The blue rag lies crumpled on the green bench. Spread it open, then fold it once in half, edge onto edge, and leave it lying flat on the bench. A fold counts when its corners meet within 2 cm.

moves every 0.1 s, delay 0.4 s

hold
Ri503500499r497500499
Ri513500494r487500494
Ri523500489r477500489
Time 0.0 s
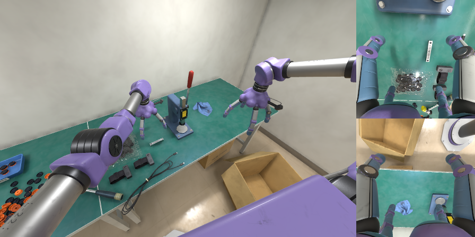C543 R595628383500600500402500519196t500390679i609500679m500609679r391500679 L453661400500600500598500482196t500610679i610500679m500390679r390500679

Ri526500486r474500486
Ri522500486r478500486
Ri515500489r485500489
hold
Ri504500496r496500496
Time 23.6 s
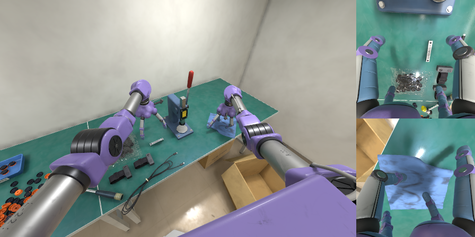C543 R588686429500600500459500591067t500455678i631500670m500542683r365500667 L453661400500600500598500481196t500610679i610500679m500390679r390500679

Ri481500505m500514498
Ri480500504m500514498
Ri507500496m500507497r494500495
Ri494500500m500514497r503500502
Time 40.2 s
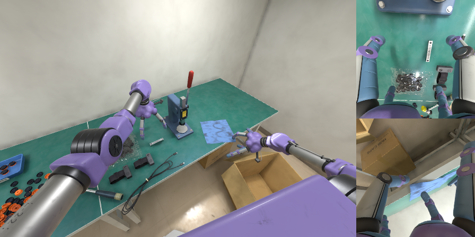C543 R606696391453570553444430543052t500464679i642500662m500535679r354500658 L453661400500600500598500481196t500610679i610500679m500390679r390500679

R500501501
Ri503500497
hold
R499500500
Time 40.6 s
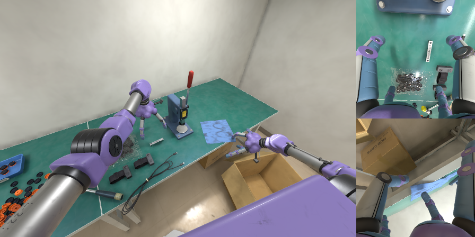C543 R606697392453570555445429544054t500463679i643500661m500537679r354500658 L453661400500600500598500481196t500610679i610500679m500390679r390500679

R496500504
R492500509
R490500512
R490500513500501499500
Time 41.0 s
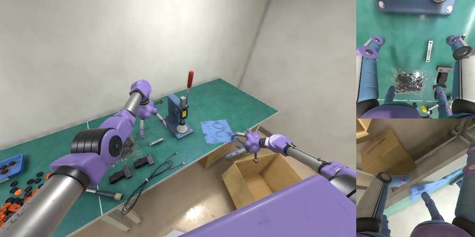C543 R606698392453570555445429544054t500463679i646500657m500537679r354500658 L453661400500600500598500481196t500610679i610500679m500390679r390500679

R491499512
R492499510
R495500506
hold
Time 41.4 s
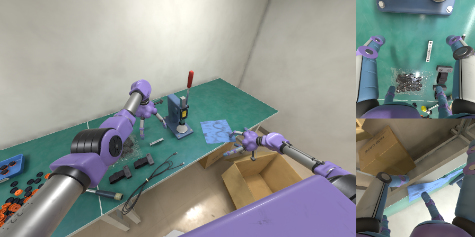C543 R602698396453570555445429544054t500463679i646500657m500537679r354500658 L453661400500600500598500481196t500610679i610500679m500390679r390500679

hold
hold
R501498499t500506500m500495500
R502497498
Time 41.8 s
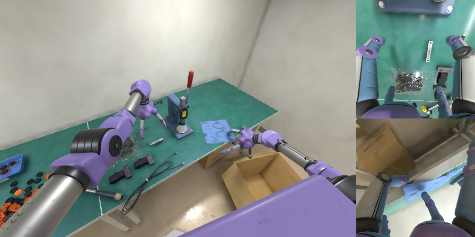C543 R600698399454570555445429544054t500463679i646500657m500537679r354500658 L453661400500600500598500481196t500610679i610500679m500390679r390500679

R502497498t500506500m500495500
R502497498t500506500m500495500
R503496498t500506500m500495500
R503496498t500506500m500495500
R502497498t500506500m500495500
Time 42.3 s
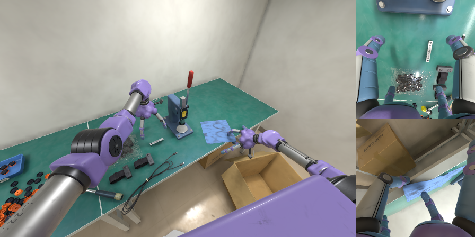C543 R600697399454570555445429544047t500468679i646500657m500534679r354500658 L453661400500600500598500481196t500610679i610500679m500390679r390500679

R502497498t500506500m500495500
R503497499t500506500m500495500
R503497499t500506500m500494500
R502497498t500506500m500494500
